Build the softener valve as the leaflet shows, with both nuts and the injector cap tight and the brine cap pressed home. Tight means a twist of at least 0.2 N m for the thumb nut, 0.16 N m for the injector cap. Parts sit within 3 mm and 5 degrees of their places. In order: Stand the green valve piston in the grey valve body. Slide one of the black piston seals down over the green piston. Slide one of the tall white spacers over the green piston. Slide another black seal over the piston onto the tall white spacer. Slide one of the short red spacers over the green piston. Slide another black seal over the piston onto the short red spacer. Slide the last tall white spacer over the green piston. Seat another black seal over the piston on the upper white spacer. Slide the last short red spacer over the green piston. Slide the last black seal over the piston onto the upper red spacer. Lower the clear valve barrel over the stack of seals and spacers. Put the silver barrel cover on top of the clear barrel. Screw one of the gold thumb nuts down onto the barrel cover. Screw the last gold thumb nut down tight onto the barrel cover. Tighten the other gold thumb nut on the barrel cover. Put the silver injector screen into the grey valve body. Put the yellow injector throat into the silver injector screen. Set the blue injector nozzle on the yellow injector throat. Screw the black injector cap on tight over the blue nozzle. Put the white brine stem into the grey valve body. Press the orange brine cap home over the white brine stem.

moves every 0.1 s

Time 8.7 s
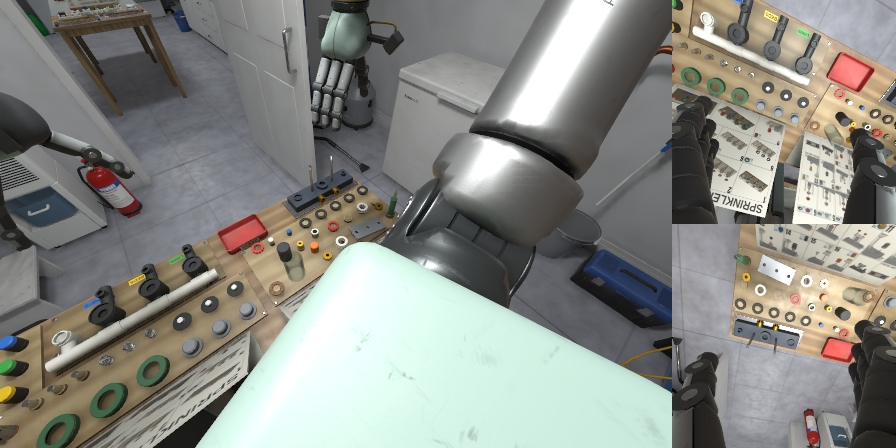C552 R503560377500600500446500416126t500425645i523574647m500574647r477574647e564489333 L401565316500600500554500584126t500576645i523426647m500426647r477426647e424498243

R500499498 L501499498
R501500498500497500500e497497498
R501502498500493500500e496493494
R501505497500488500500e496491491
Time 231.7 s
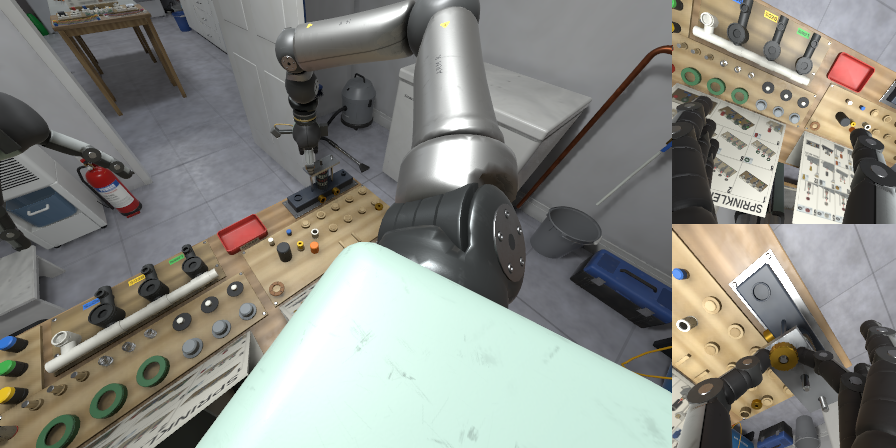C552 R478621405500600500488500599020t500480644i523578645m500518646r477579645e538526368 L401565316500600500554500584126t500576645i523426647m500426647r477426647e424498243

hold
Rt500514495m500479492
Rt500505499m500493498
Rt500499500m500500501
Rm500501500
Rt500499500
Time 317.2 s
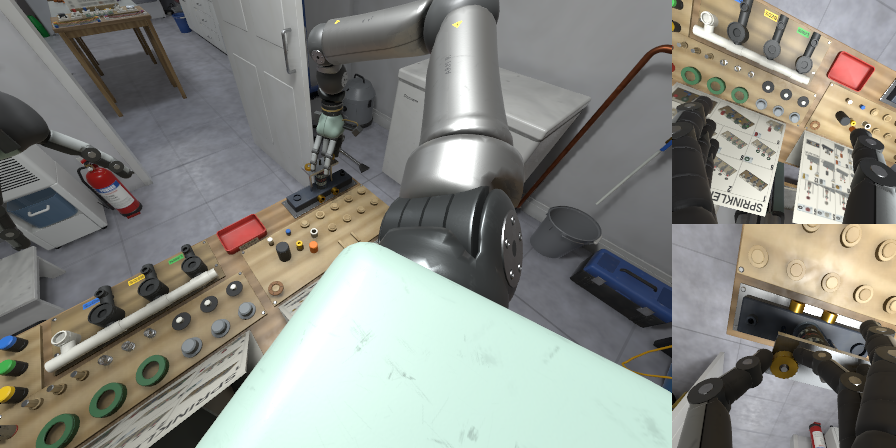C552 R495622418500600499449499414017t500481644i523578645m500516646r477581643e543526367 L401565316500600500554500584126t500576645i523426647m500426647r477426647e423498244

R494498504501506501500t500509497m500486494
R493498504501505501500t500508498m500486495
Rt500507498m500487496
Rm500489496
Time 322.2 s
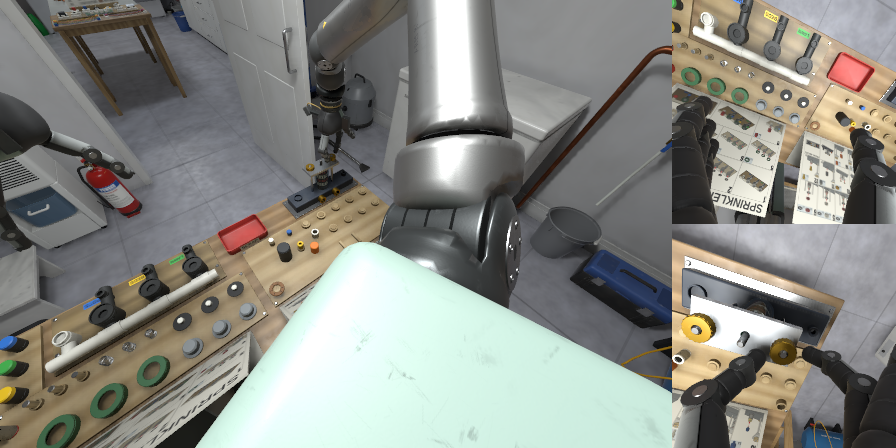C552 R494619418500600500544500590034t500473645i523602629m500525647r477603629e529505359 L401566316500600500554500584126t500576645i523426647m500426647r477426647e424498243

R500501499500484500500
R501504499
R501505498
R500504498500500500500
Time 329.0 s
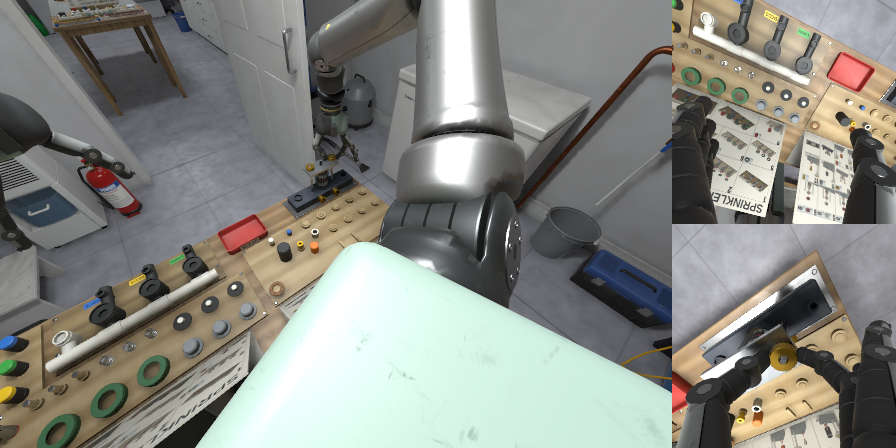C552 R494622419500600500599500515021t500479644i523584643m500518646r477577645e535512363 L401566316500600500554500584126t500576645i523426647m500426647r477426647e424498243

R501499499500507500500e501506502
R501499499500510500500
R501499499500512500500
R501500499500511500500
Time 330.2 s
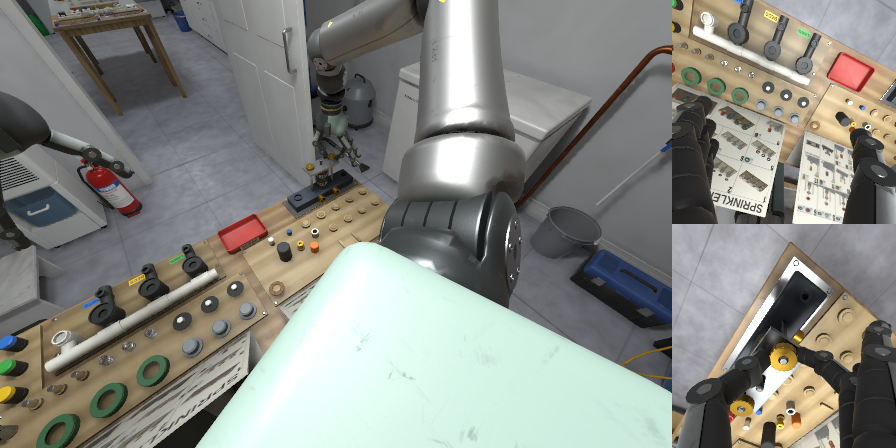C552 R494621419500600500597500476020t500479644i523584643m500518646r477577645e538515364 L401565316500600500554500584126t500576645i523426647m500426647r477426647e424498243

R501500499500515500500
R501500499500513500500
R501500499500509500500
R501500499500505500500
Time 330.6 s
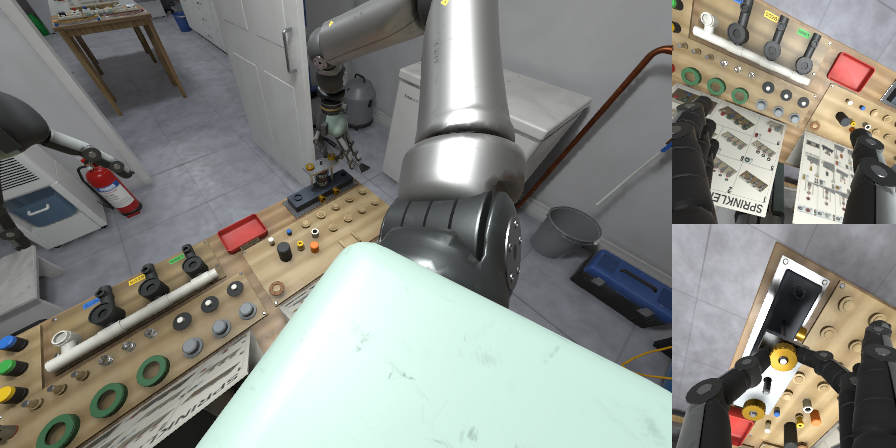C552 R494621419500600500592500461020t500479644i523584643m500518646r477577645e539516364 L401565316500600500554500584126t500576645i523426647m500426647r477426647e424498243

hold
hold
R501500499500503500500
R501499499500507500500
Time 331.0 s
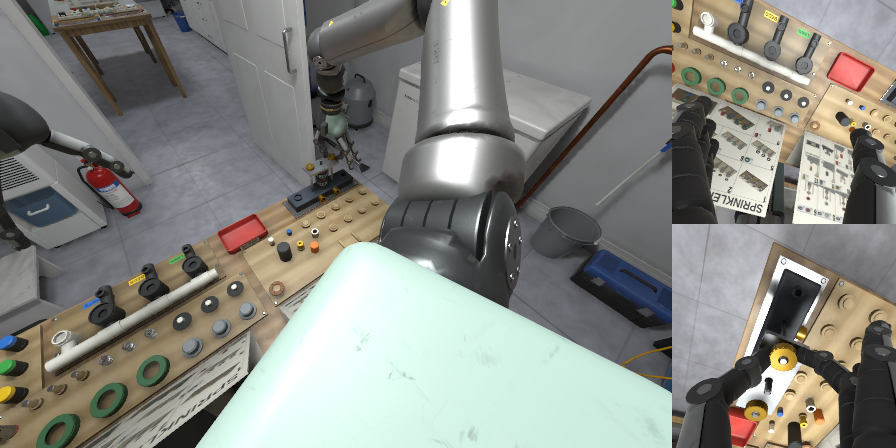C552 R494621419500600500590500457020t500479644i523584643m500518646r477577645e539517365 L401565316500600500554500584126t500576645i523426647m500426647r477426647e424498243

R501499499500511500500
R501499499500514500500
R501499499500515500500
R501499499500515500500
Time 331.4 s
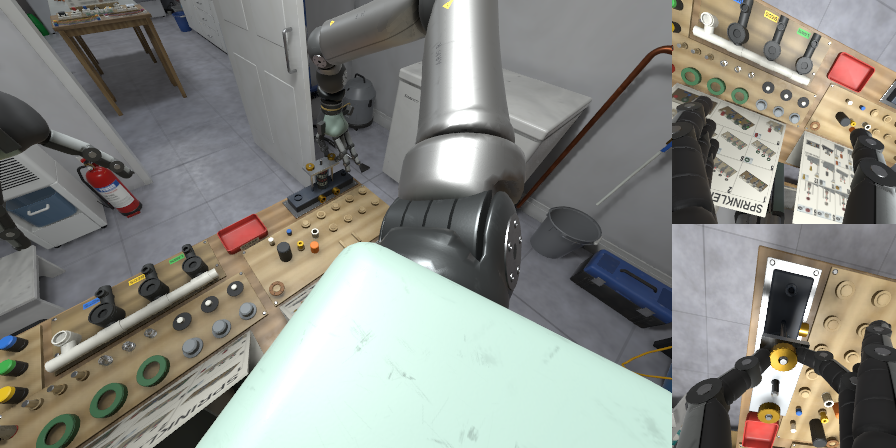C552 R495621419500600499580500440020t500479644i523584643m500518646r477577645e540518365 L401565316500600500554500584126t500576645i523426647m500426647r477426647e424498243

R500499499501512500500
R500499499501509500500
R501499499500505500500
hold
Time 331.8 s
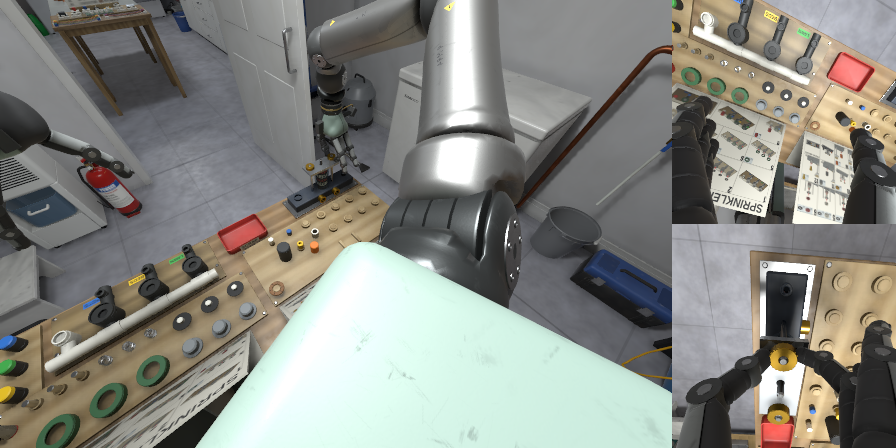C552 R494621419500600499573500431020t500479644i523584643m500518646r477577645e540519365 L401565316500600500554500584126t500576645i523426647m500426647r477426647e424498243

hold
R501499499500503500500
R501499499500507500500
R500499499500511500500
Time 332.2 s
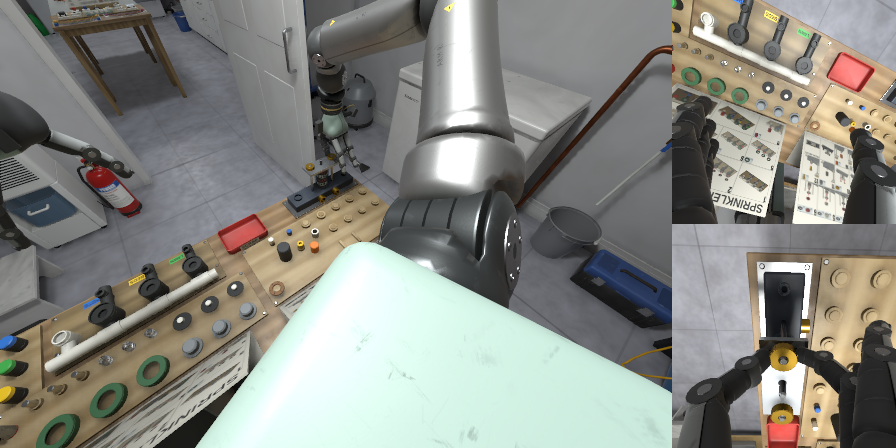C552 R495621419500600499569500428020t500479644i523584643m500518646r477577645e540519365 L401565316500600500554500584126t500576645i523426647m500426647r477426647e424498243

R500499499501514500500
R501499499501515500500
R501499499500515500500
R501499499500512500500
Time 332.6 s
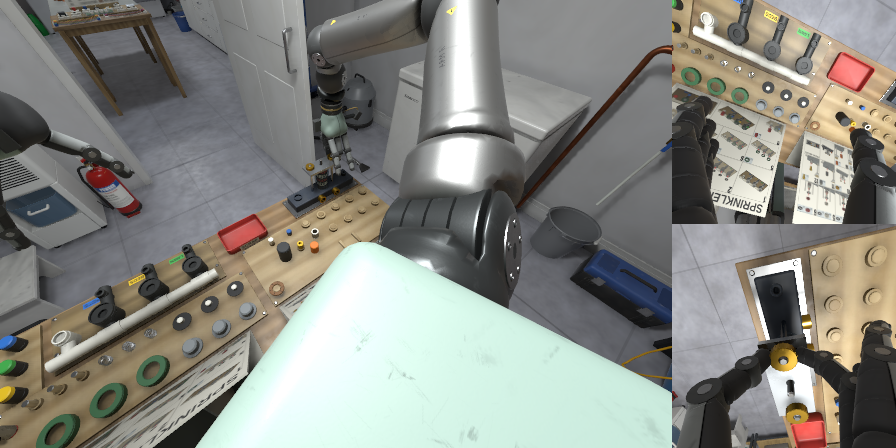C552 R494621418500600499550500413020t500480644i523584643m500518646r477577645e541520366 L401565316500600500554500584126t500576645i523426647m500426647r477426647e424498243

R500499499500509500500
hold
hold
R501499499500504500500
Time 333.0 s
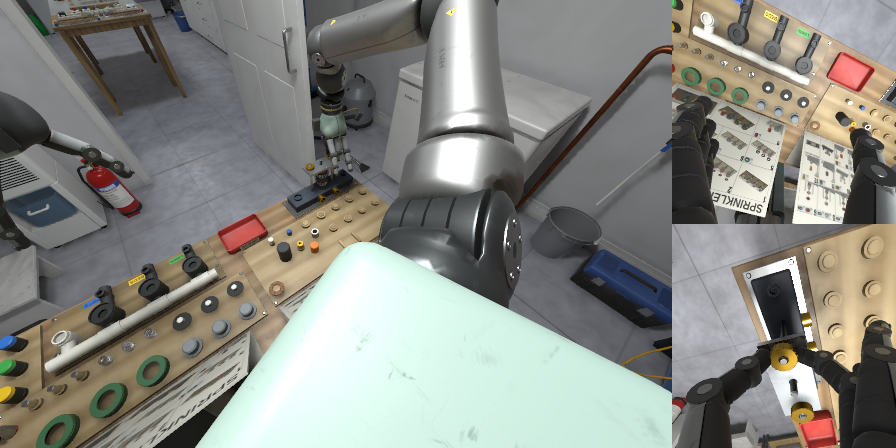C552 R494621418500600499544499410020t500480644i523584643m500518646r477577645e541521366 L401565316500600500554500584126t500576645i523426647m500426647r477426647e424498243

R501499499500507500500
R501499499501511500500
R500499499501514500500
R500499499500515500500
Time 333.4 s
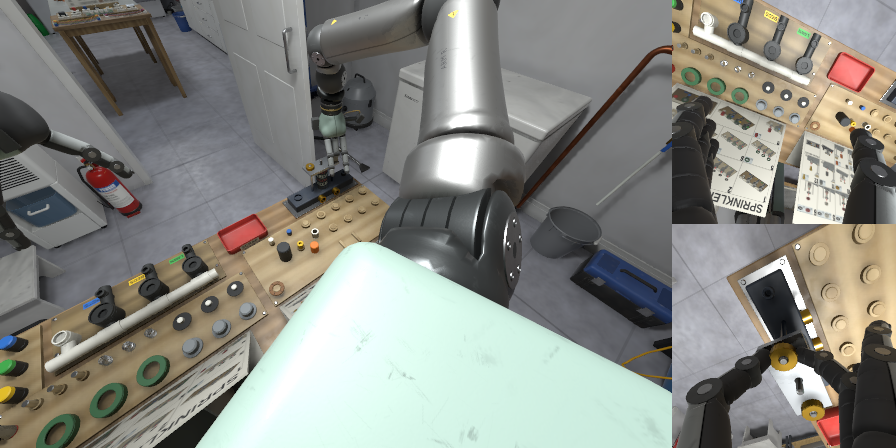C552 R494621418500600500528500404020t500480644i523584643m500518646r477577645e542522366 L401565316500600500554500584126t500576645i523426647m500426647r477426647e424498243

R500499499500515500500
R500499499500512500500
R500499499500508500500
R500499499501505500500
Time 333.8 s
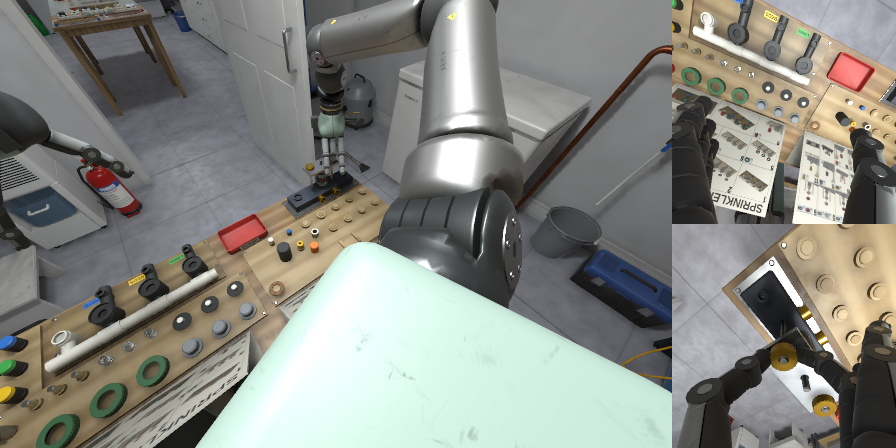C552 R494621418500600499513499401020t500480644i523584643m500518646r477577645e542522366 L401565316500600500554500584126t500576645i523426647m500426647r477426647e424498243

hold
hold
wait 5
R500499499500503500500
R500499499500506500500
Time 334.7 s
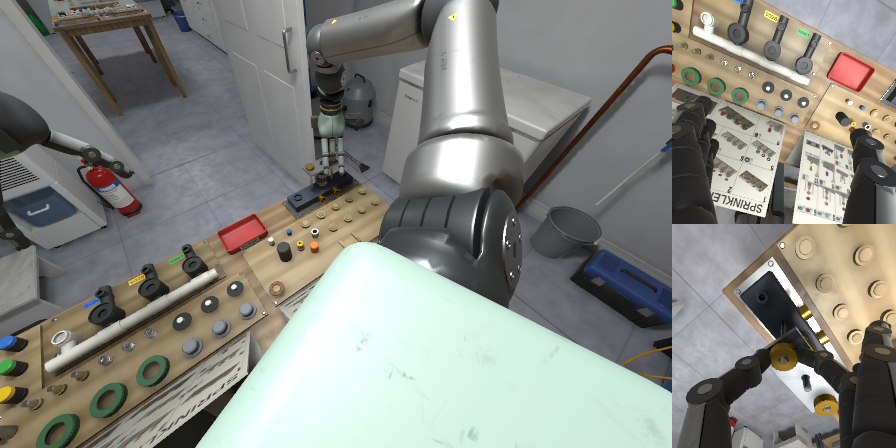C552 R494621418500600500510500401020t500480644i523584643m500518646r477577645e542523366 L401565316500600500554500584126t500576645i523426647m500426647r477426647e424498243

R500499499500510500500e501506502
R501499499500513500500
R501499499500514500500
R501500499501514500500
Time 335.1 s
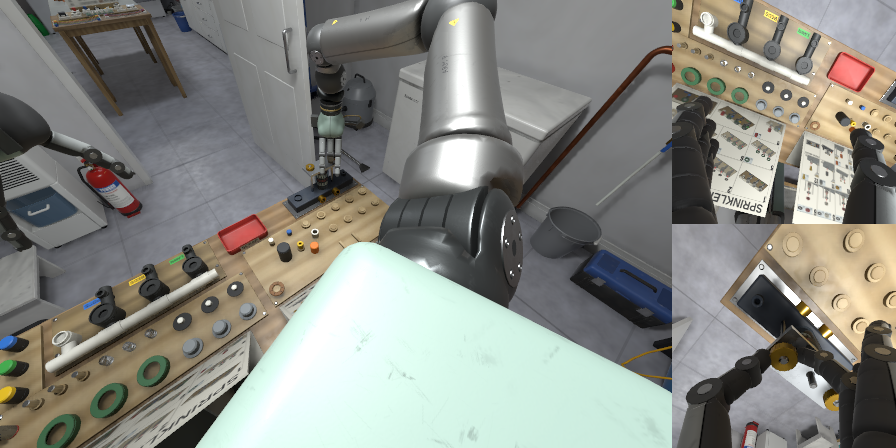C552 R494622418500600499491499400020t500480644i523584643m500518646r477577645e543525367 L401566316500600500554500584126t500576645i523426647m500426647r477426647e424498243

R501499499501512500500
R501499499500508500500
R500500499500504500500
hold
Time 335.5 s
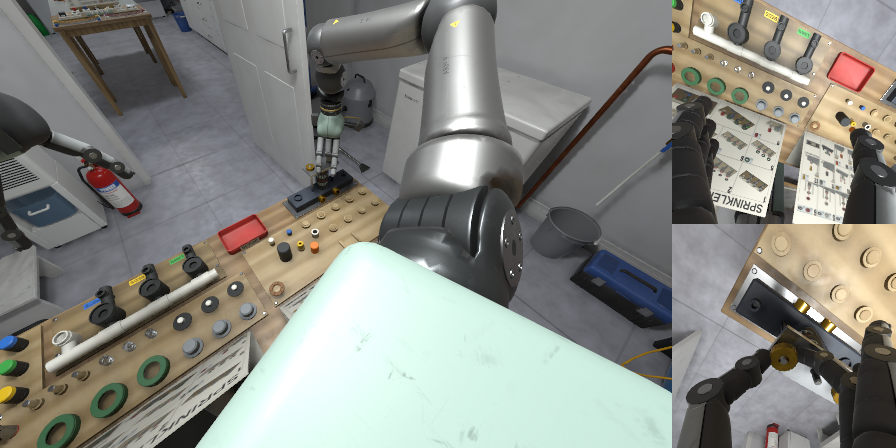C552 R494622418500600499479499402020t500480644i523584643m500518646r477577645e543525367 L401566316500600500554500584126t500576645i523426647m500426647r477426647e424498243

hold
Rt500510497i500504498m500484494
R501499499t500503499i500501499m500494498
Rt500499500i500500501m500501500
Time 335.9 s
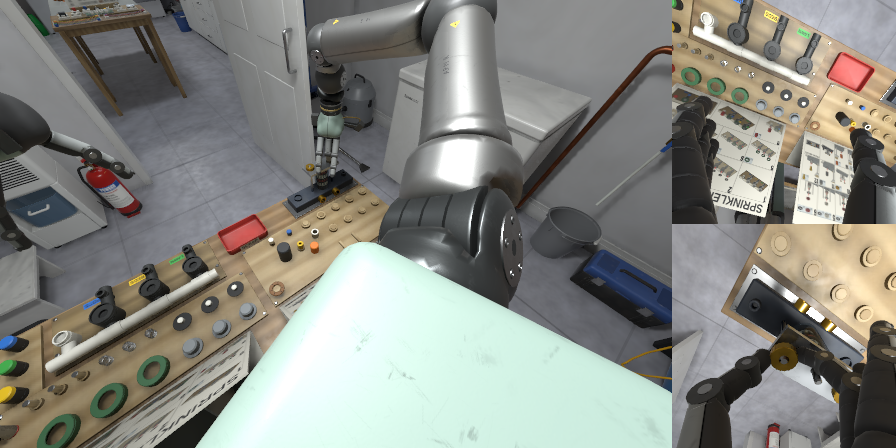C552 R494622418500600499478499402021t500479644i523585642m500518646r477577645e543526367 L401565316500600500554500584126t500576645i523426647m500426647r477426647e424498243

Ri500499501
Rt500499500i500498502
Rt500499500i500499500m500501500
Rt500496500i500503498m500504500r500505498
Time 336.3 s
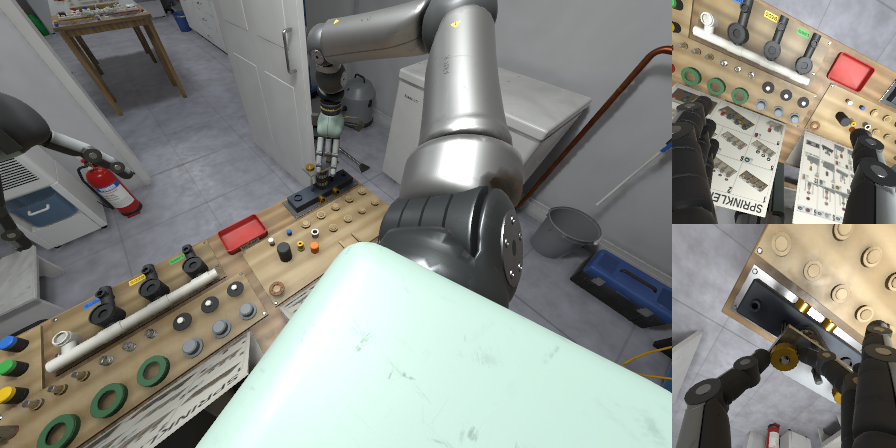C552 R494622418500600499479499402025t500478644i523582644m500520646r477577645e543525367 L401565316500600500554500584126t500576645i523426647m500426647r477426647e424498243

Rt500495500m500505500
Rt500497500r500504498
Rt500499500i500505497m500504500
Rm500504501
R500495498
